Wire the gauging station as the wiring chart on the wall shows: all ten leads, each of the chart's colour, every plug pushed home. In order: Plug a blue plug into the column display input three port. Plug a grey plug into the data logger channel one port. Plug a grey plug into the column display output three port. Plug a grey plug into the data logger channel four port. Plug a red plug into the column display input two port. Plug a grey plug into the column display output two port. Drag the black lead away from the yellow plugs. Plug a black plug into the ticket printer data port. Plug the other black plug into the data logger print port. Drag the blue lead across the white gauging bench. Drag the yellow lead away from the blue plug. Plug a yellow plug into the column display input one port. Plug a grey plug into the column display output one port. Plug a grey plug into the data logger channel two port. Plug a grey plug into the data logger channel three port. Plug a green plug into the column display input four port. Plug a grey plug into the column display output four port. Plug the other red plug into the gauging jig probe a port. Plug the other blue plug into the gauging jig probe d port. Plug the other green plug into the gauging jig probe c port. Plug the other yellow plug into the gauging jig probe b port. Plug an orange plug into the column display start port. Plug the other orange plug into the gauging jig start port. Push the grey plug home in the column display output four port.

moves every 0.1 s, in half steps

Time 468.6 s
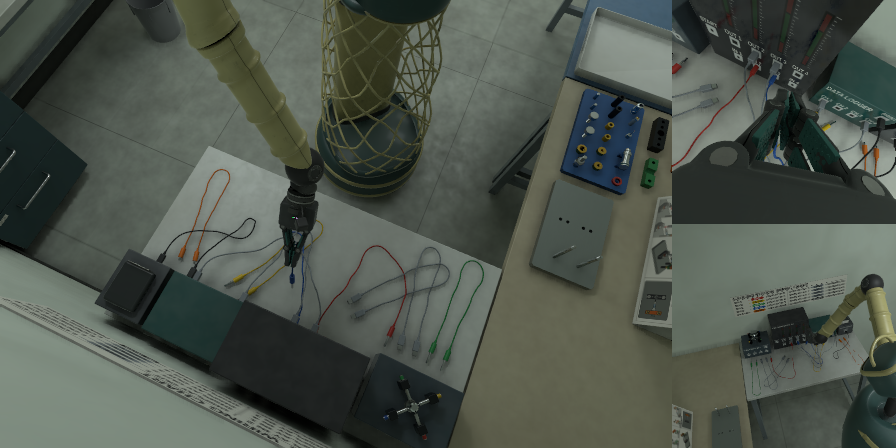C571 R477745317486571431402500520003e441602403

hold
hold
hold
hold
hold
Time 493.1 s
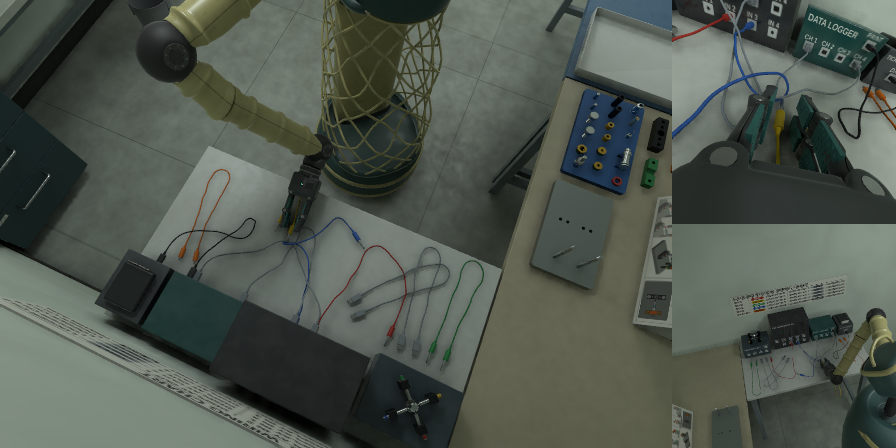C571 R472786352467534412406500535029e416672404

hold
R502502501500500500479
hold
hold
R499502502
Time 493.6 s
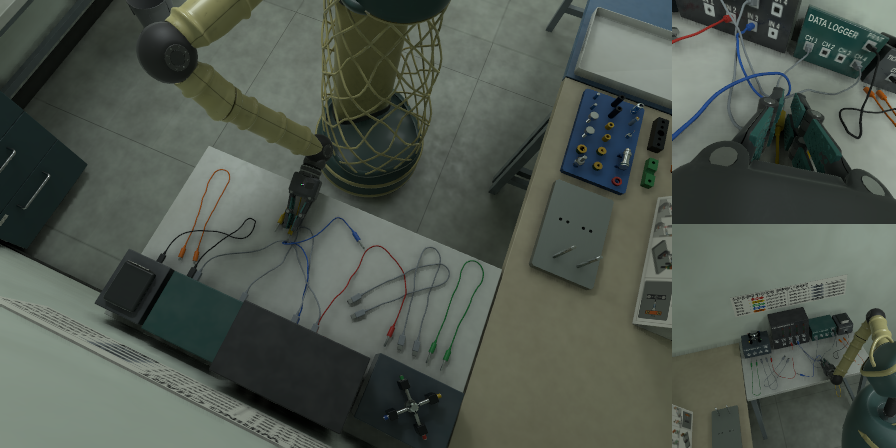C571 R472786352468534412406501535013e417672404

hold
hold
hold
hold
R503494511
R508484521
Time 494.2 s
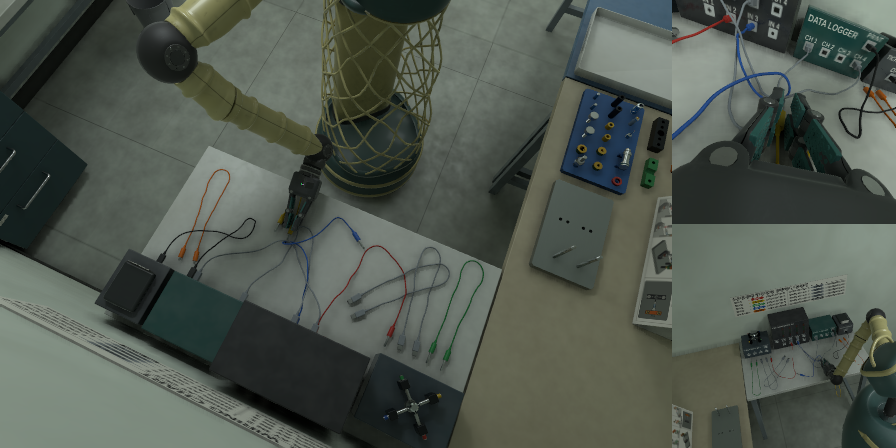C571 R472786353467534412406500535013e416672404

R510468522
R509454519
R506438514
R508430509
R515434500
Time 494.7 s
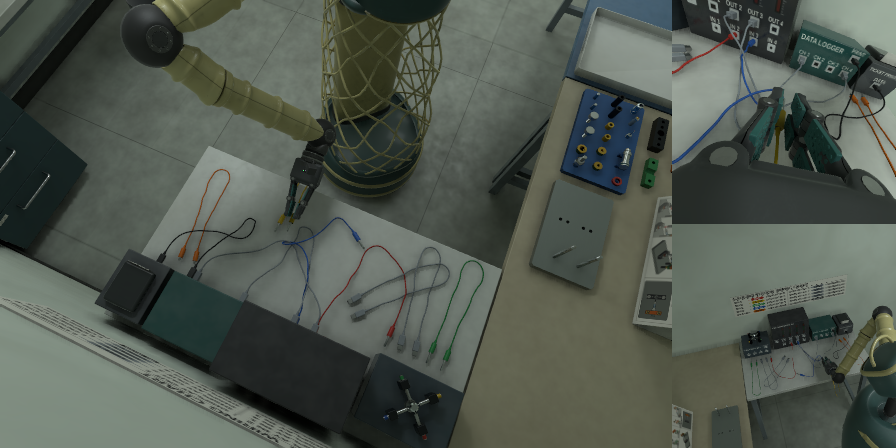C571 R474772357467535412406500535014e409666411

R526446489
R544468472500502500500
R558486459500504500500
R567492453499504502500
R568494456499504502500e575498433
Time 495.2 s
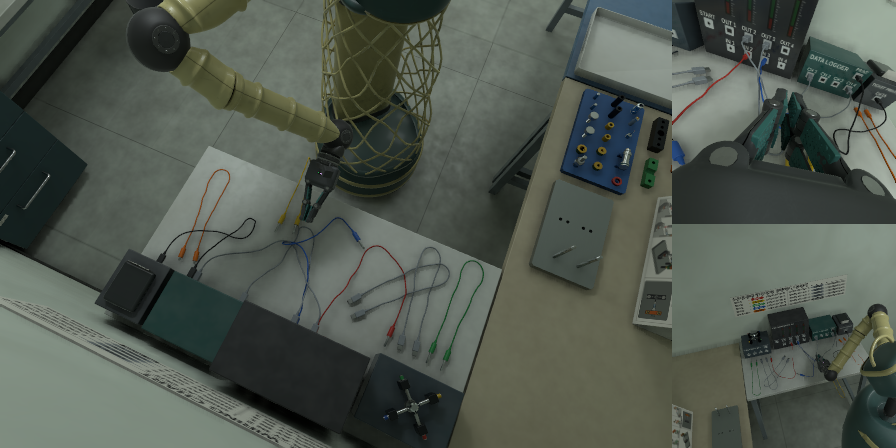C571 R486764349466534413407500537005e417664403

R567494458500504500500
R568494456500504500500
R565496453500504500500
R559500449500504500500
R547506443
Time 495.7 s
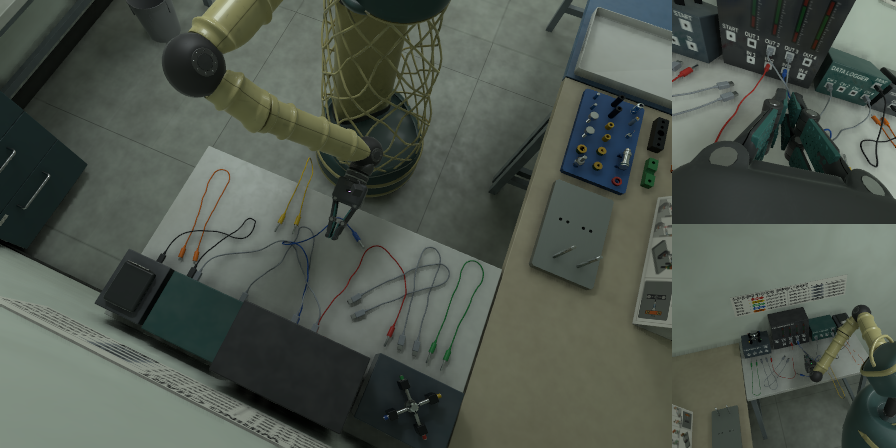C571 R504764337462534414408500540005e436664389

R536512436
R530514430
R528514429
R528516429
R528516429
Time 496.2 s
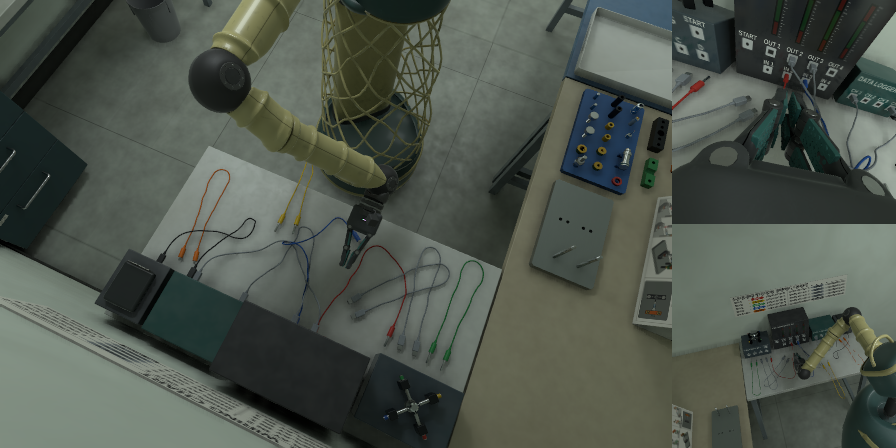C571 R512768318462534414409500541005e448666382

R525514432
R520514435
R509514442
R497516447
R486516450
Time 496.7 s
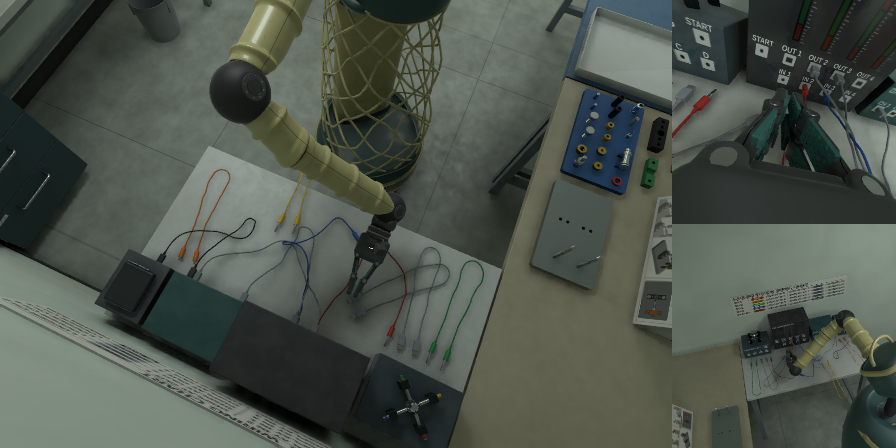C571 R516772301461534414409500541005e456669378

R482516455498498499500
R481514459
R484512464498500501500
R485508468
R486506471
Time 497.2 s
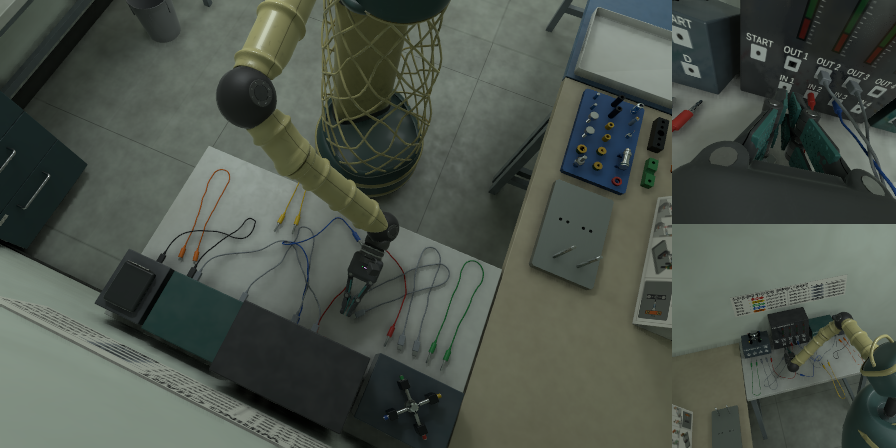C571 R512776290461532414409500541005e459672378

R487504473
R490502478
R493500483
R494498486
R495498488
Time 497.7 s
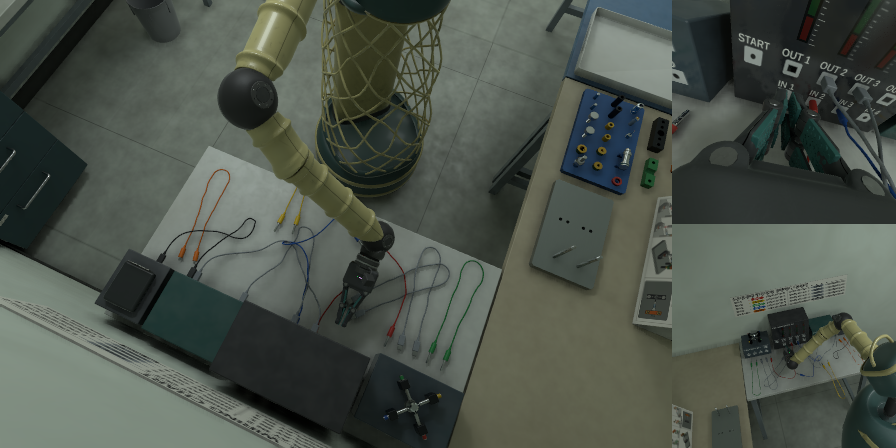C571 R509777284461532414409500541005e459673378

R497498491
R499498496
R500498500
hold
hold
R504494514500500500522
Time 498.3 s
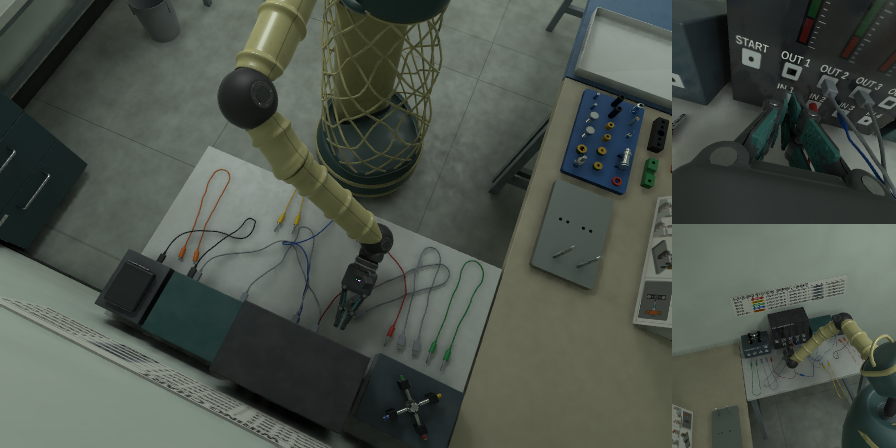C571 R508777282462532414409500541005e459672378

R508490528
R511486541
R512486550
R515484561502500501500
R518480570502500499500
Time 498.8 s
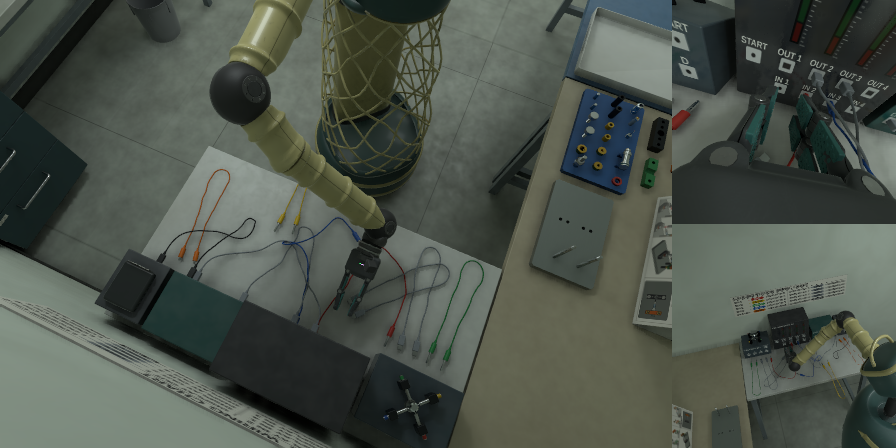C571 R511774294462533414408500540027e455670379

R519474581
R514474590e479478508
R500478596500498500500
R483480595500494500500
R467484594500492500500
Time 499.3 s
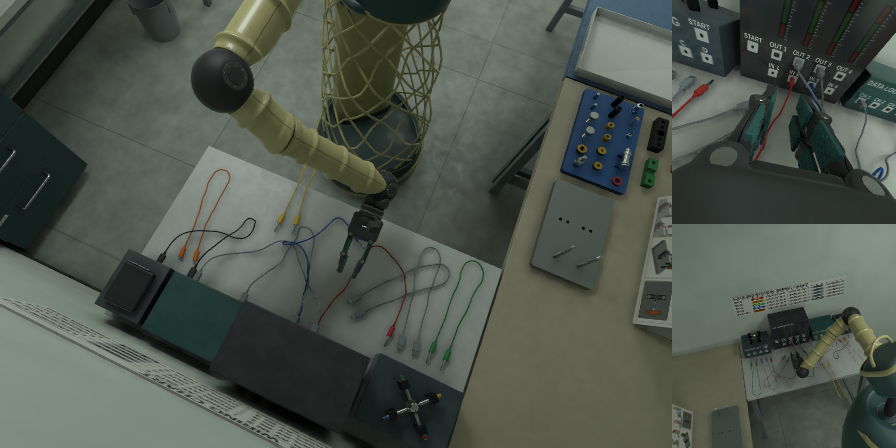C571 R512767318465534413407500538027e446665383

R461486595500492500500
R461486593499492502500
R463488587499492502500
R462490576500492500500
R456496570500494500500
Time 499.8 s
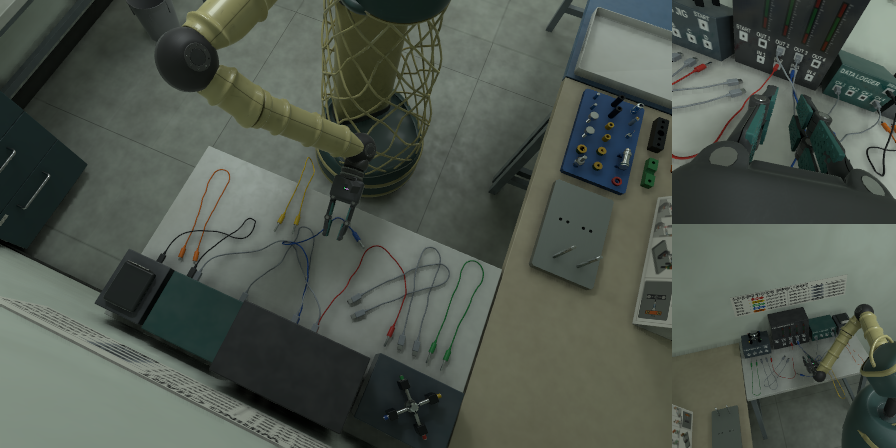C571 R502764341472535411405500530027e429663393

R450504562
R446512553
R446514546
R447512542
R452512540
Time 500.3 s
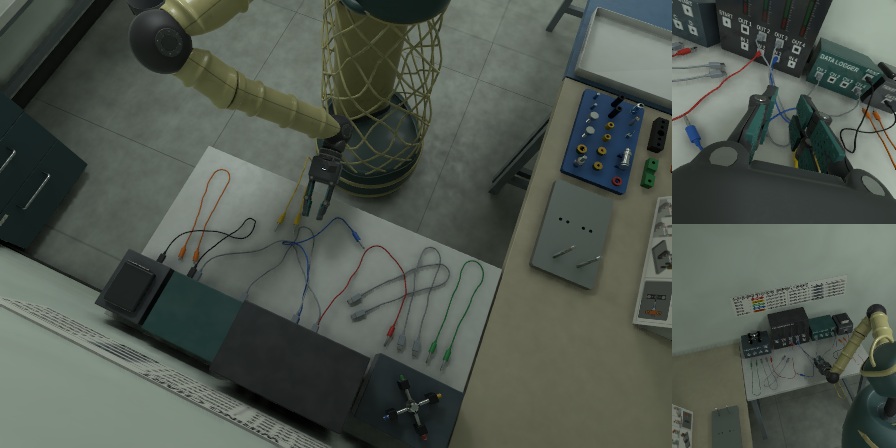C571 R487766355473535410404500529027e415664405

R455512537
R464516529
R471520518
R481526509
R487528502
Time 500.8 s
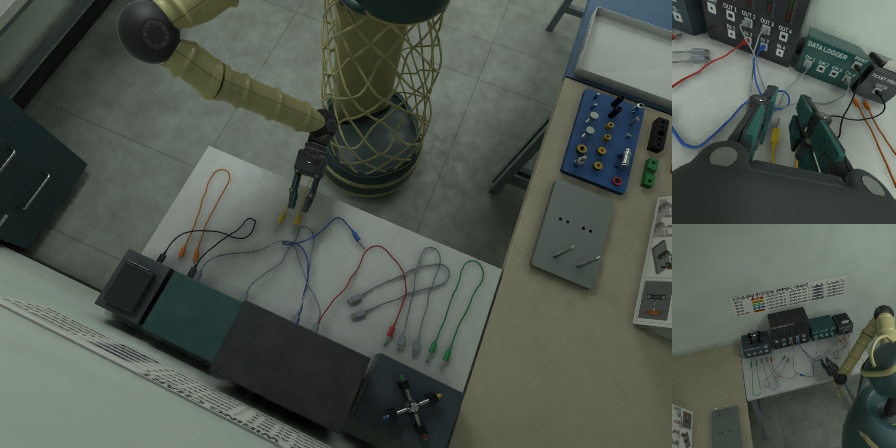C571 R478772362473534410404500529027e409666411

R493528496
R496528493
R496526493
R498520493
R499512498
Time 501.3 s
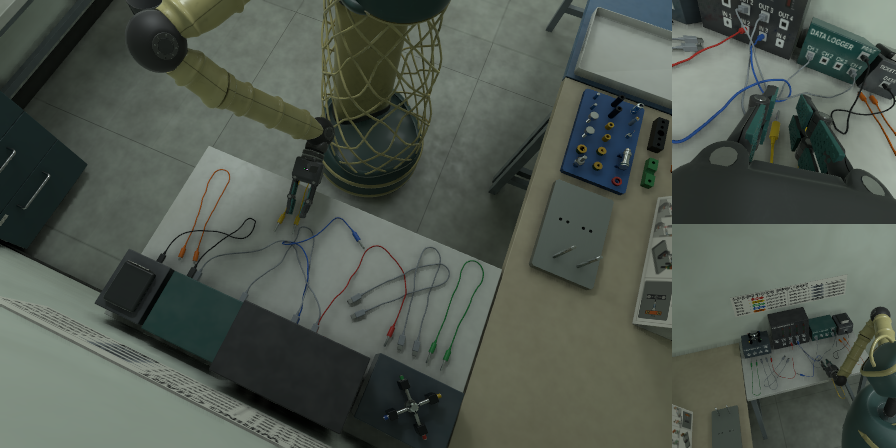C571 R476779360473534410404500529027e412669408

hold
hold
hold
R502508501
R502518501
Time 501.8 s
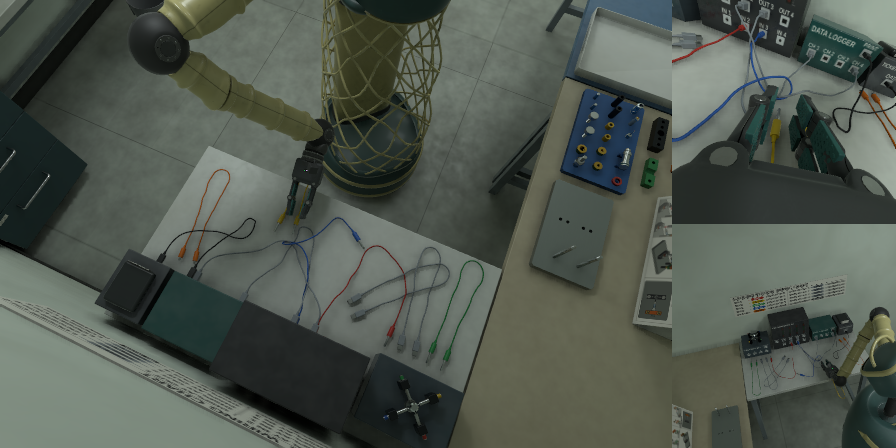C571 R476781360473534410404500529027e413670407

R502522499
R502520501
R502516501
R500512500
R500510500
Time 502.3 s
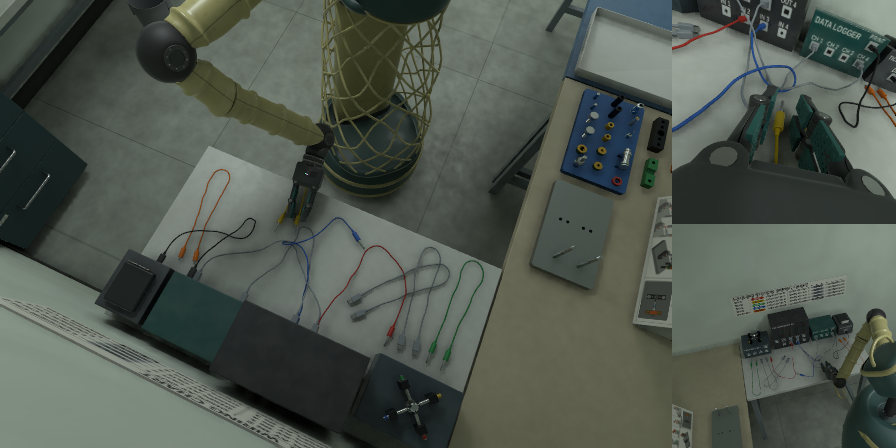C571 R476785359472534410404500529027e416672404

R502508501
hold
R502500501
R502500501500500500480
hold
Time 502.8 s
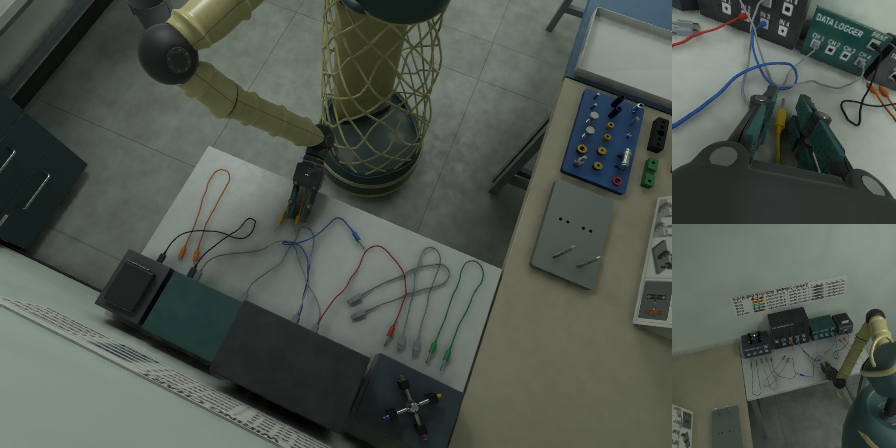C571 R476787359473534410404500529019e417673404

hold
hold
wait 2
R500484500
R500468500
R501454502
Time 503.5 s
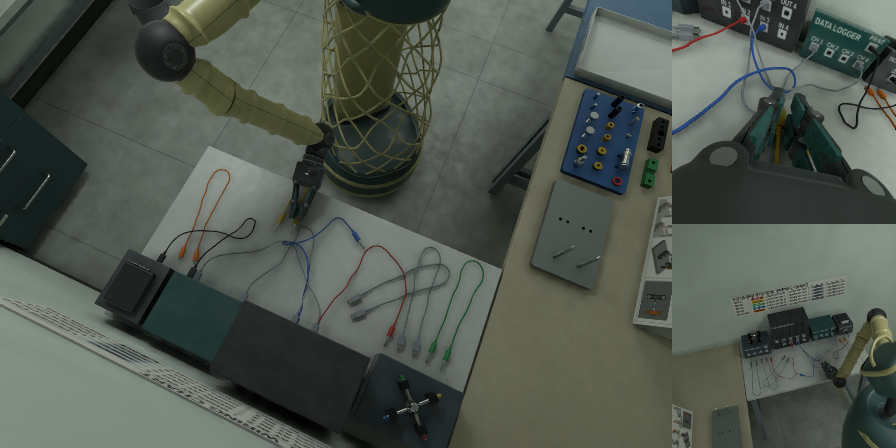C571 R476783359473535410404500529013e415671405

R499446502
R502436499
R506432495
R518442489
R536460479498504501500
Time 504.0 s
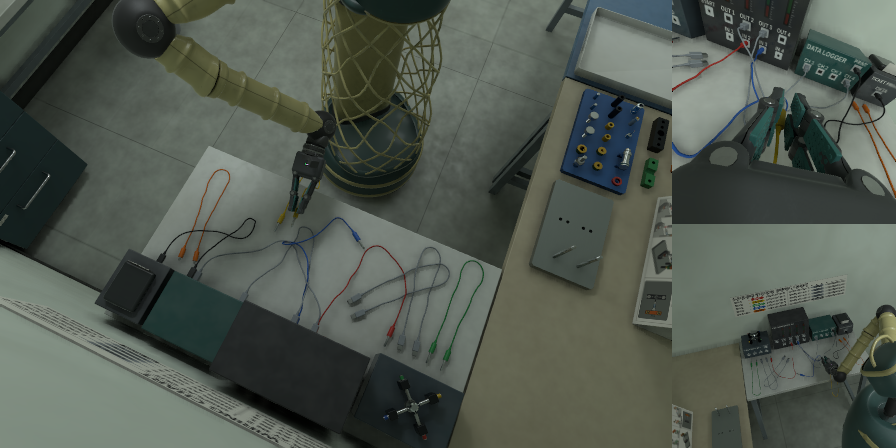C571 R478768358473535410404500529013e407664413

R552478466499508502500
R563490457500508500500
R568494454500508500500
R567492458500508500500e577498434
R567494458500508500500
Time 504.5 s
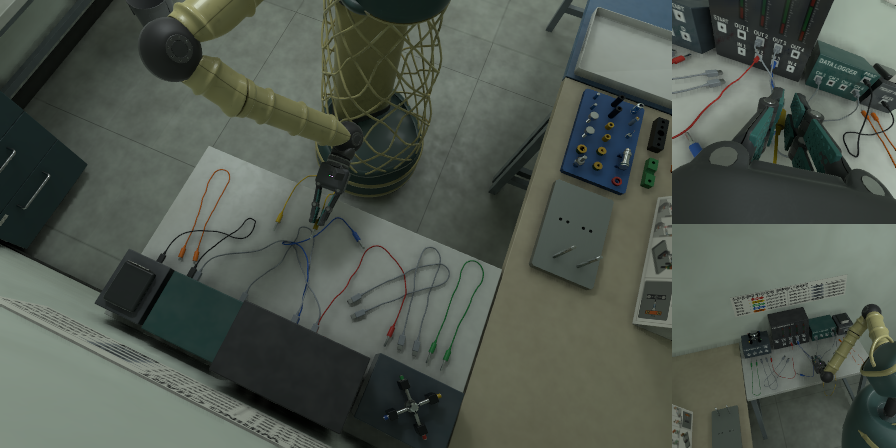C571 R493764348466534412407500536013e424664397

R568496454500508500500
R559498449500506500500
R550502444500504500500
R538508436
R531514432
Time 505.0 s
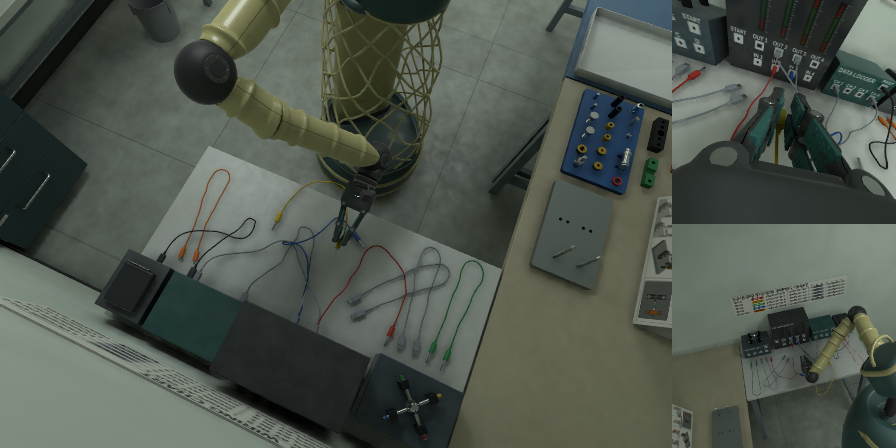C571 R508765333461534414409500541013e441665386

R528516429
R528516429
R528516429
R525514430
R520514433
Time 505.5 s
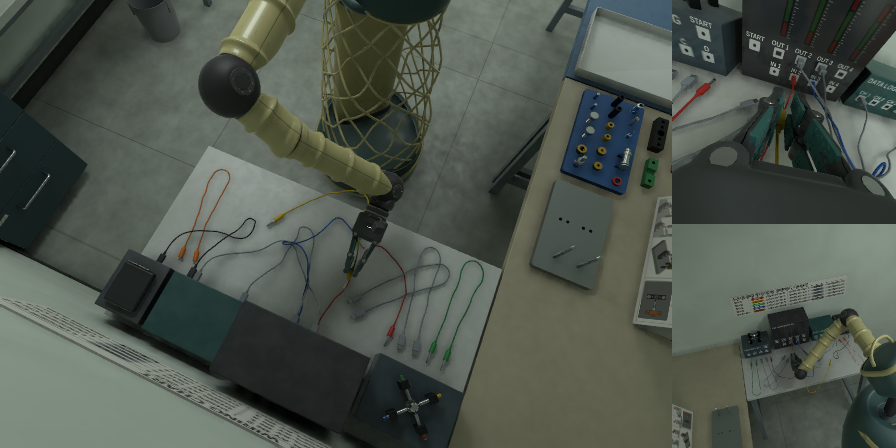C571 R516769314461534414409500541013e452667380

R514516435
R499518441
R487518446
R481516452
R479514454
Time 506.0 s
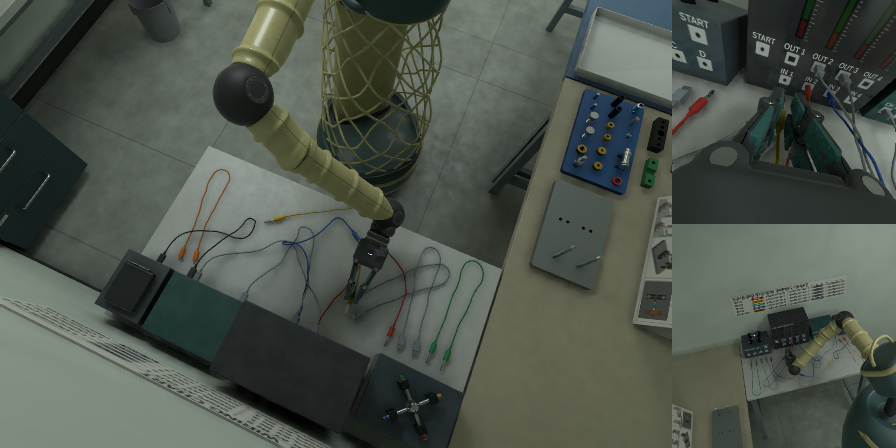C571 R515774298461534414409500541013e457670378

R479514458
R482512463
R485508468
R488504471
R489502476498500499500
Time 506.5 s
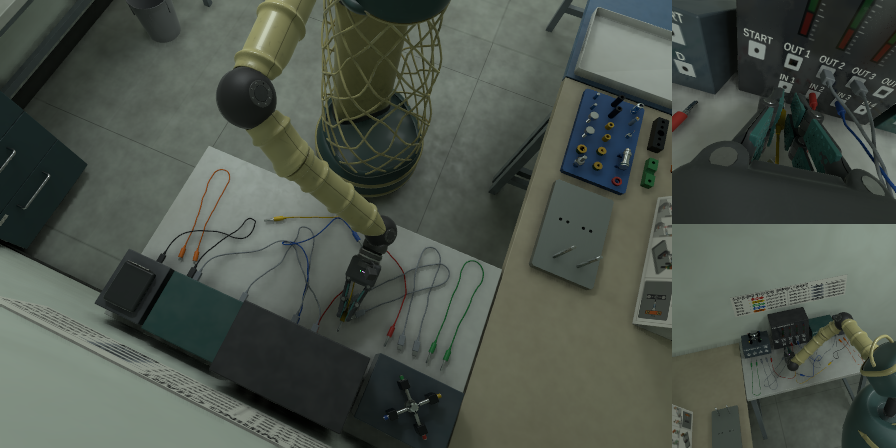C571 R511777287462534414409500541013e459672378

R492500479
R493500483
R496498486
R495498488
R497498491
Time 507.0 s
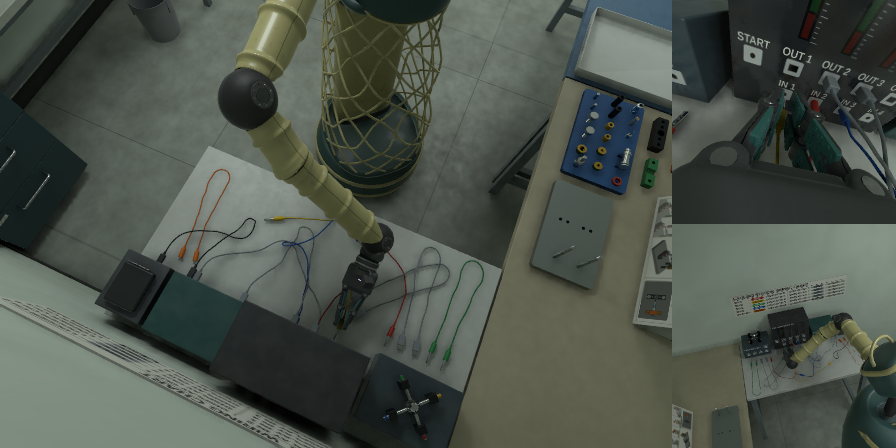C571 R509778283462533414409500541013e459673378

hold
R500498500
hold
hold
R499500496
R499500491
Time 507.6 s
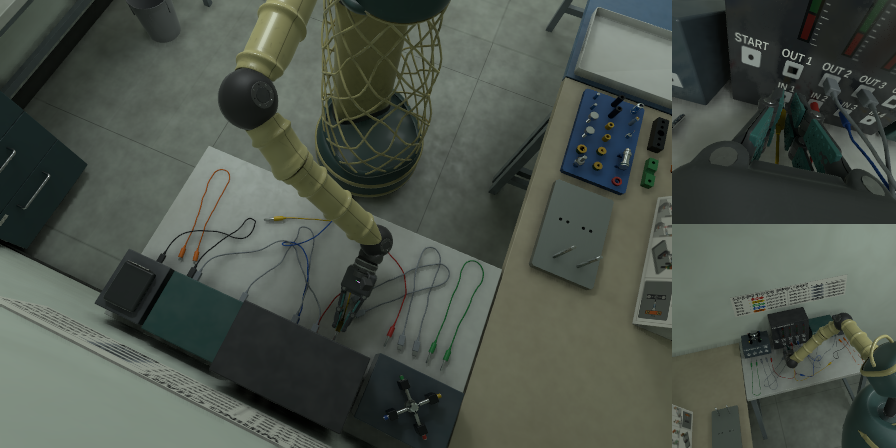C571 R508778281462533414409500541013e459673378

R497500491
R496498493
R498498493
R498498493
hold
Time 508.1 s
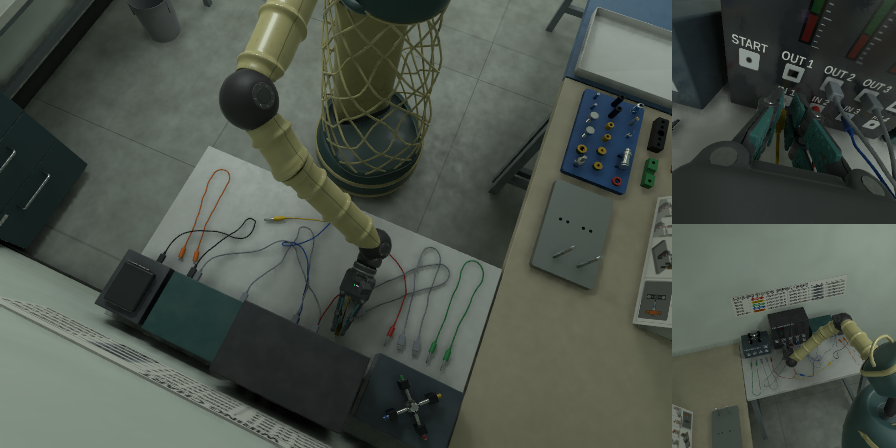C571 R507778279462533414409500541013e460673377

hold
hold
R497498495499500502500
R495498490
R495498488
R496500486
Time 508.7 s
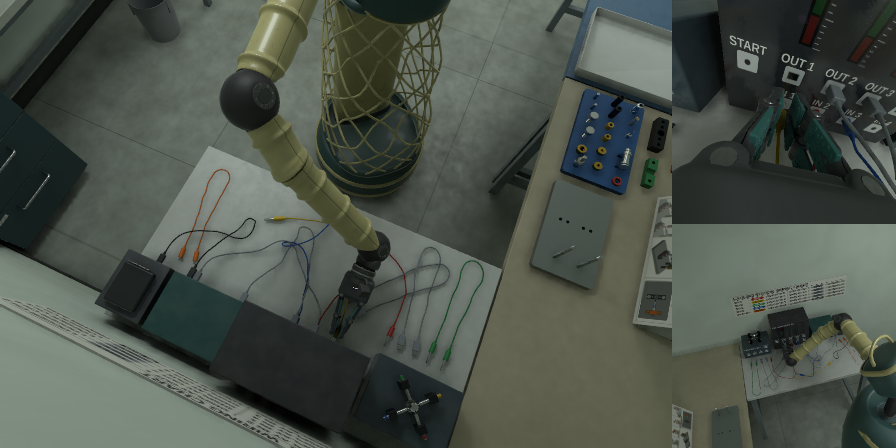C571 R506778277462533414409500540013e460673377

R494500486
R494500486
R492500485
R491500483
R490500478
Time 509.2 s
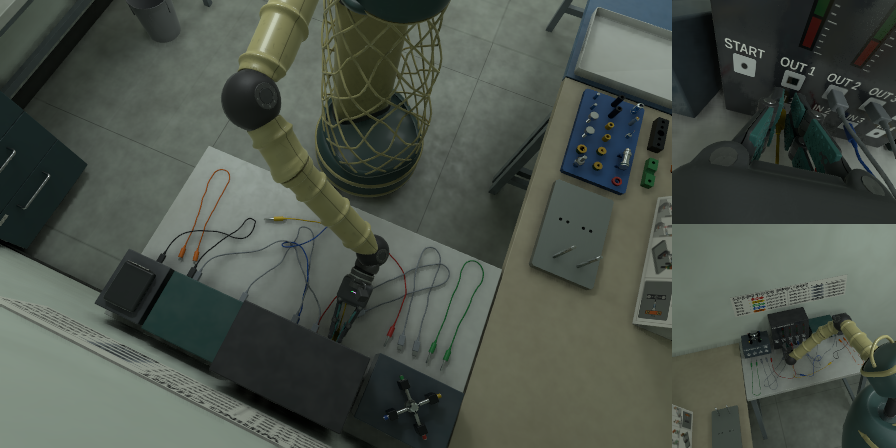C571 R505778274462534414409500541013e460674377

R490500478
hold
hold
hold
R497498495
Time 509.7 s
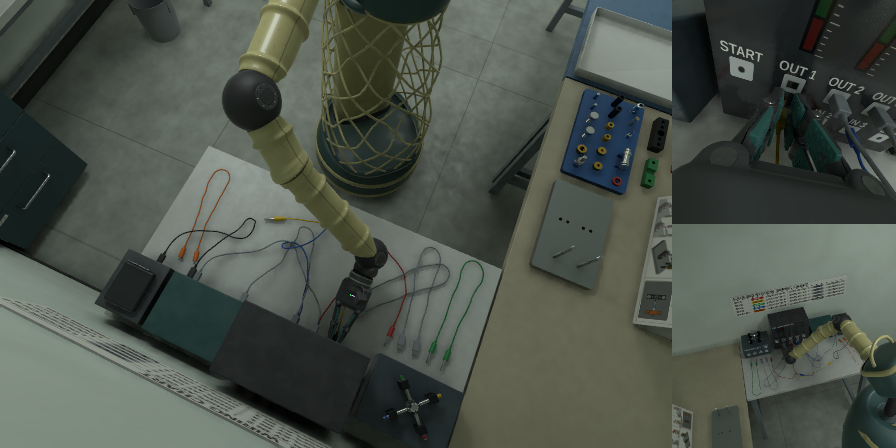C571 R504778273462534414409500541013e461674377

R501498498
R501498502
R503498505
hold
R503498505
hold
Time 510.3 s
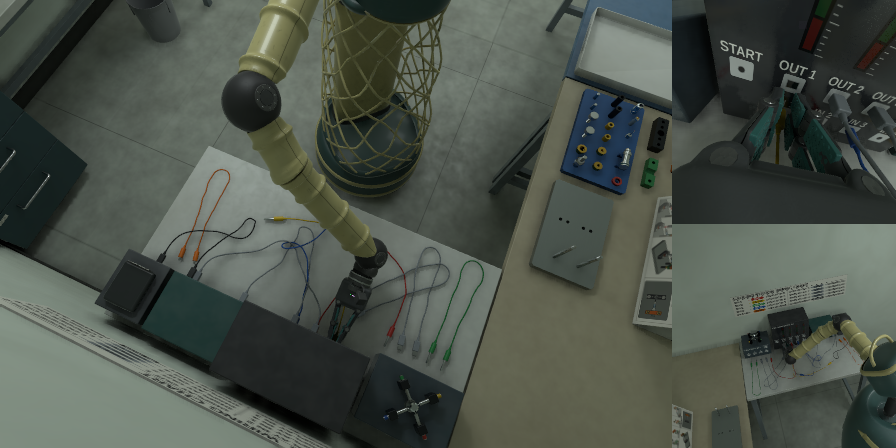C571 R504778273462533414409500541013e461674377

hold
R503498505500500500515
R503498505500500500514
hold
hold
R504496507
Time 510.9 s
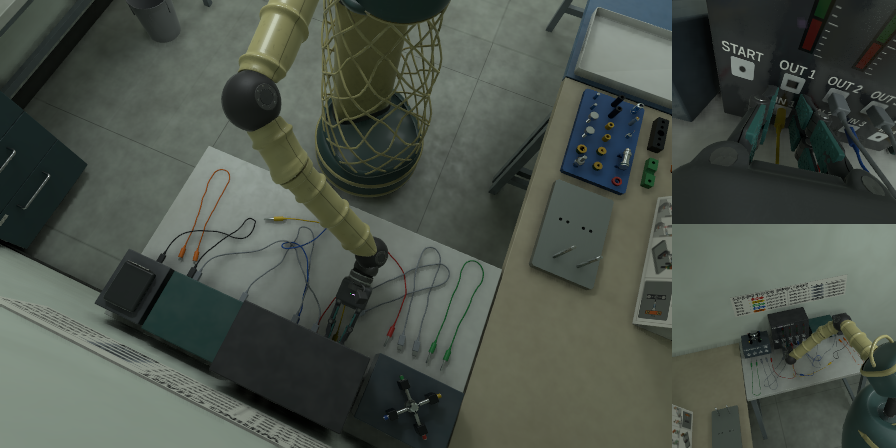C571 R505778273462533414409500541027e461674377

R509490519
R514482529
R517472534
R514474529
hold
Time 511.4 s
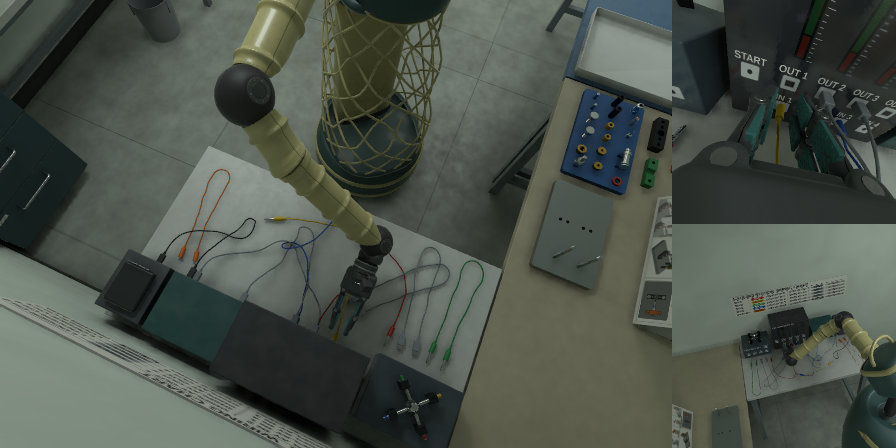C571 R508773280462533414409500540027e458670378

hold
hold
hold
R510476516
R518458529500502500500
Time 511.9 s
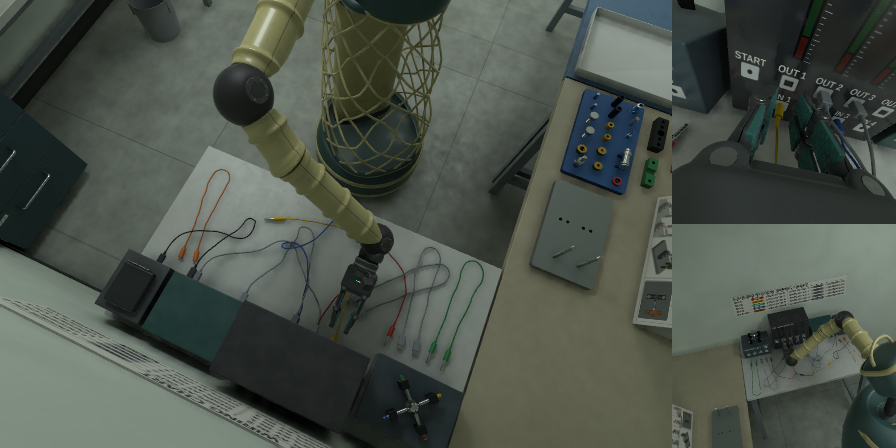C571 R508772282462533414409500540027e457669378

R523462528500512500500
R523480520500522500500
R528492511500528500500
R527498508500530500500
R526500510500530500500
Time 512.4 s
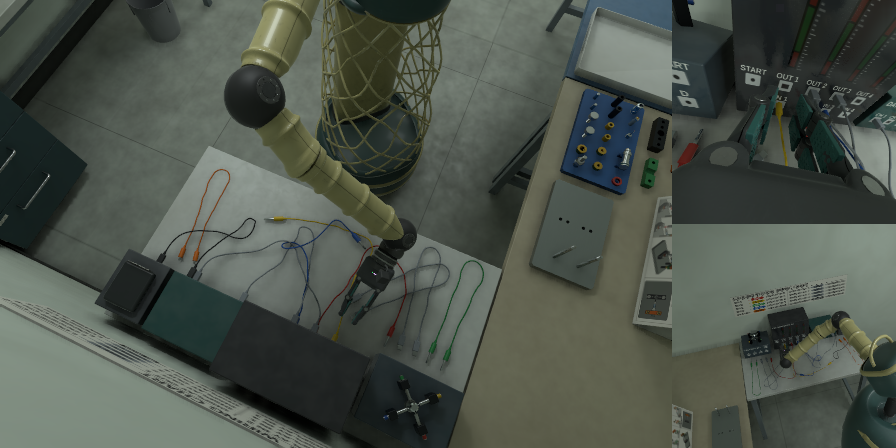C571 R514766286447533422418500557027e465669375

R526498510500530500500
R524498510500528500500
R524500510502528501500
R524498510500526500500
R524498510500526500500
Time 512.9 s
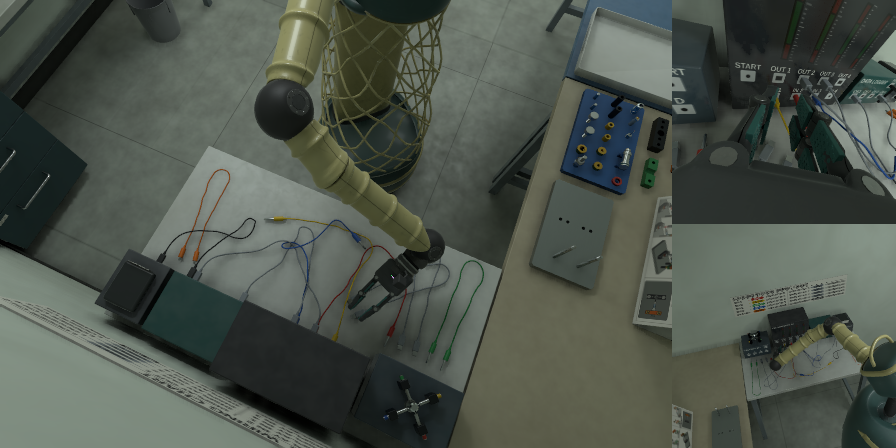C571 R521766289429534439435500576027e478674372

R522500509500524500500
R520498508500522500500
R519498508500520500500
R517500505500520500500
R513504504500518500500
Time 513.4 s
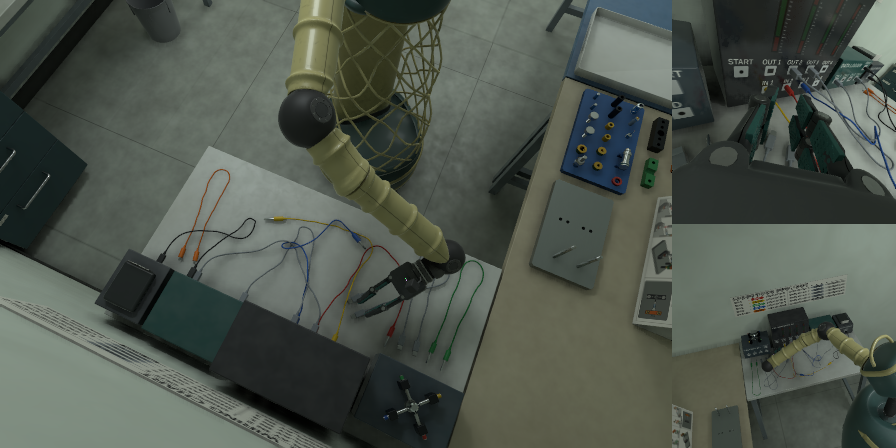C571 R526766291418534455452500588027e489679371

R510508503500516500500
R503516503500510500500
R500522500500504500500
R496524499
R494524498
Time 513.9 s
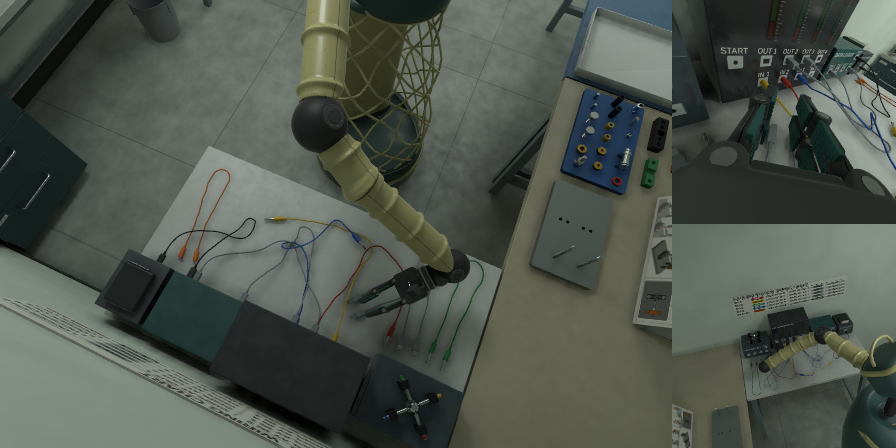C571 R526771291414534462459500591027e494684371

R494524498
R494524498
R494522498
R494518498
R496510499
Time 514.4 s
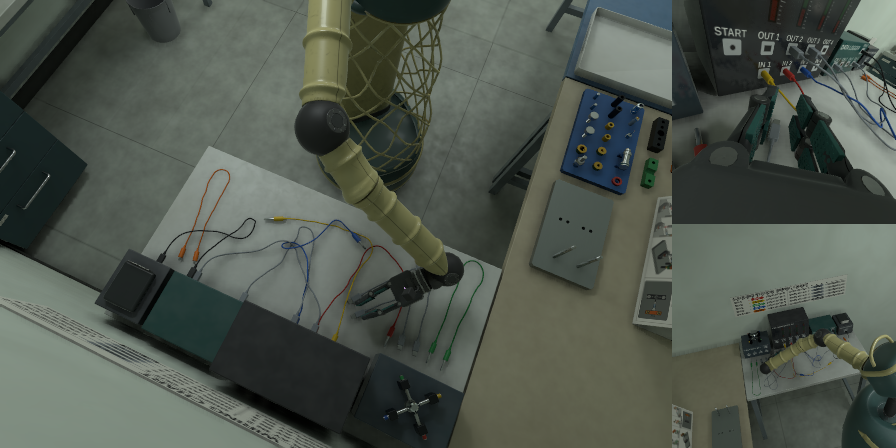C571 R524777290414534462459500591027e495688372

R500504500
hold
hold
R502510501
R500522500
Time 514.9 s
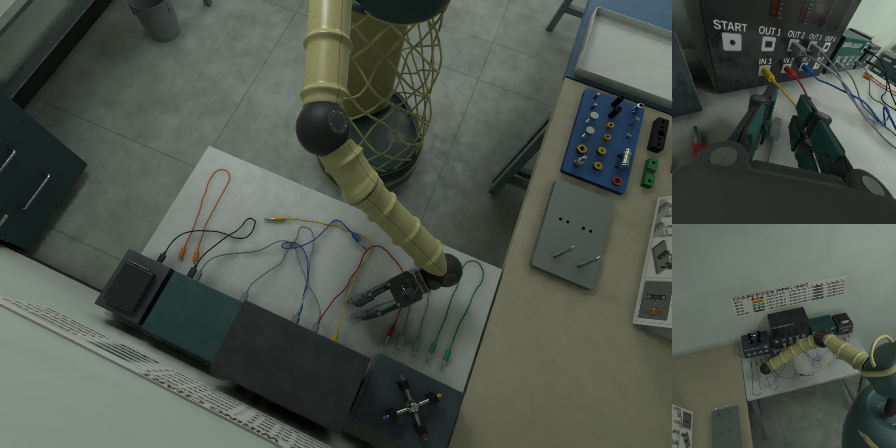C571 R524779290414534461459500591027e496689372

R499528502
R500524500
R502522501
R500518500
R500514500
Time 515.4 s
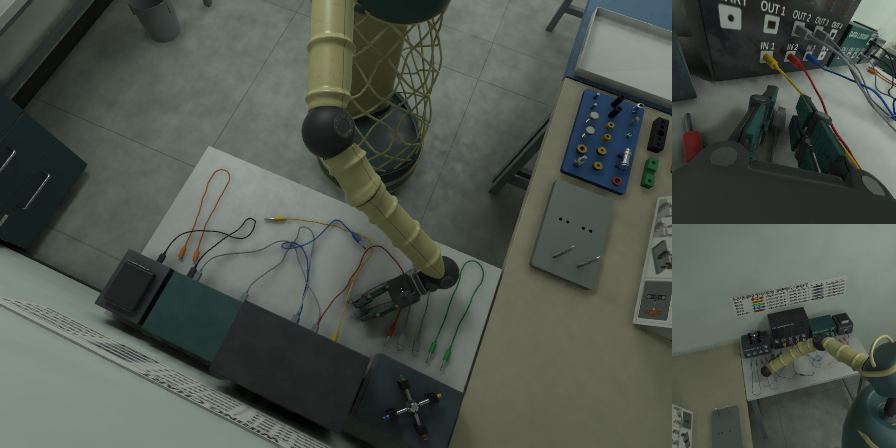C571 R524785290414534462459500591027e499694373

R500510500
R502506501
hold
hold
R499500502500500500481
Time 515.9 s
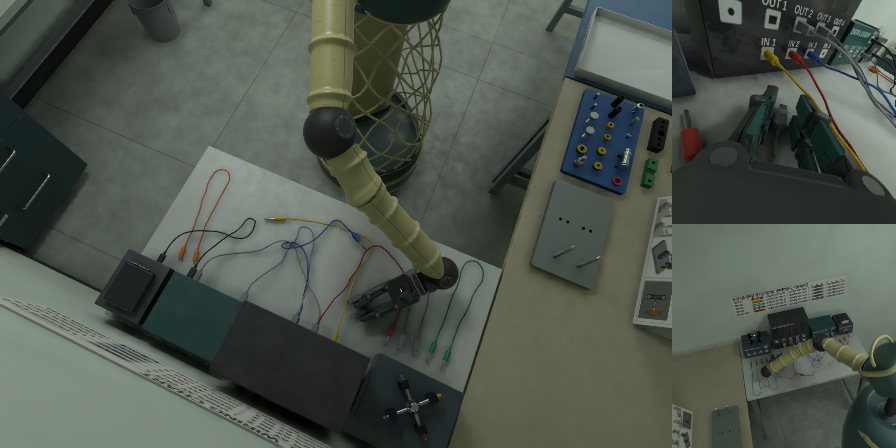C571 R524787290414534461459500591027e499695373

hold
hold
hold
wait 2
R502484501
R502470501
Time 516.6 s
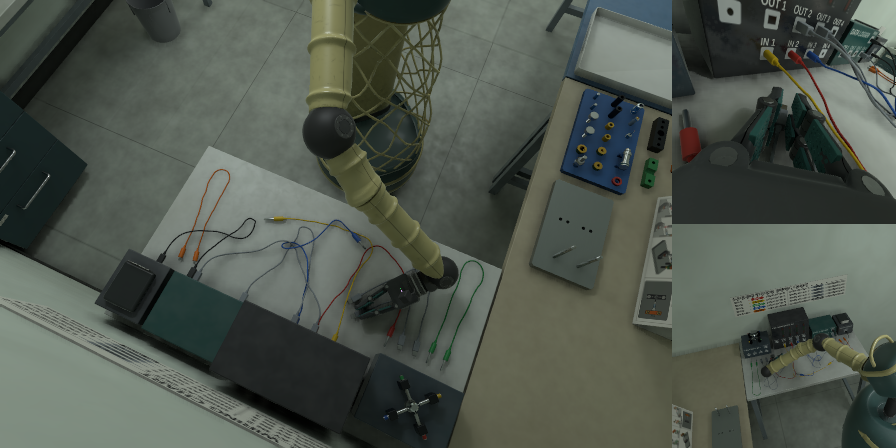C571 R524786290414534461459500591015e499694373

R499460498
R494458498500496500500
R489464496500486500500
R483472493500478500500
R478478491499472502500
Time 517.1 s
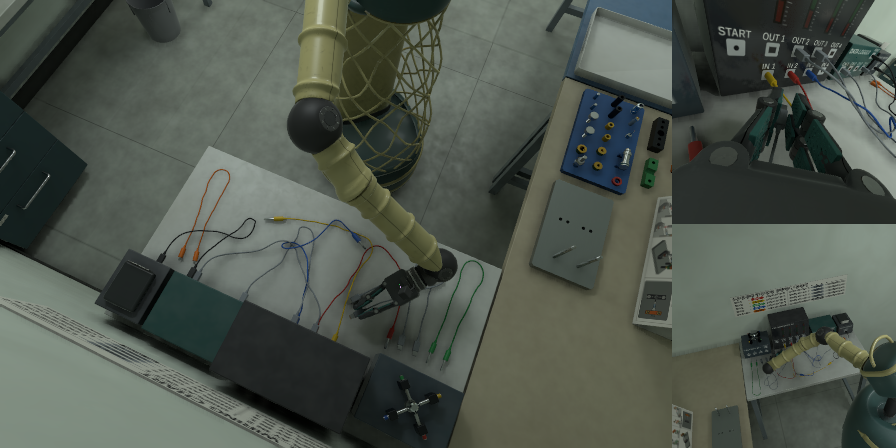C571 R522776289418534453450500587015e490685372

R480480492500472500500
R479484494500472500500
R479482494500472500500
R479482494500470500500
R480482492500472500500
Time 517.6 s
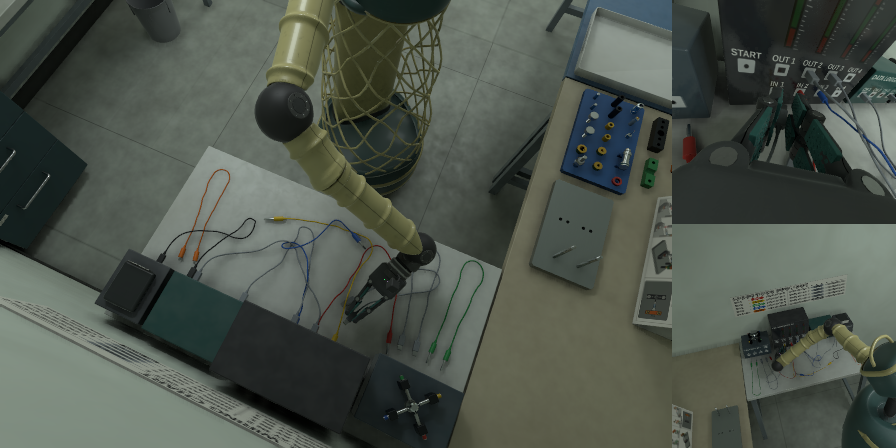C571 R517772287434534433429500570015e475675373

R481484492500474500500
R483486495500476500500
R485486495498478499500
R485486495500478500500
R487488496499480502500
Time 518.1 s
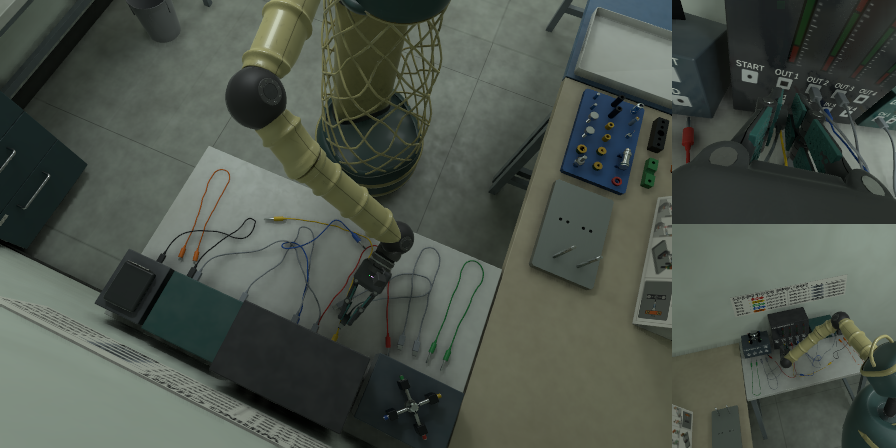C571 R512768285450534420415500553015e462669376

R489488495500482500500
R490492493500484500500
R489490488500486500500
R489492488500490500500
R490496486
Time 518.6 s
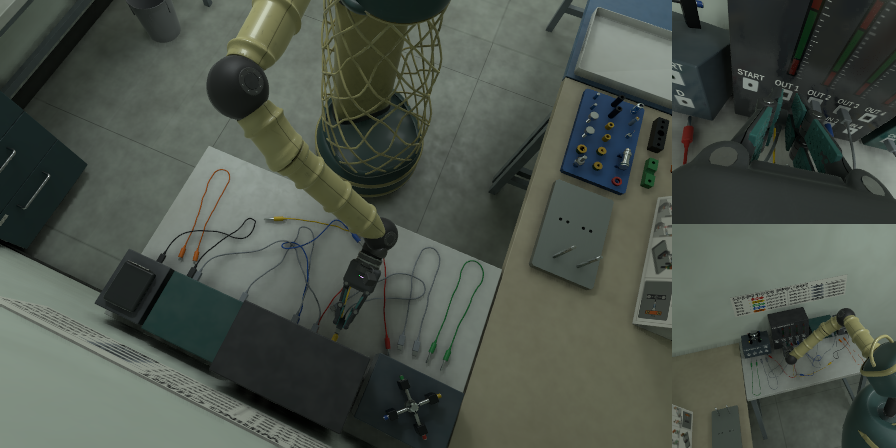C571 R509766282461534414409500541015e455665379

R492498485
R493498483
R494498486
R495498490
hold
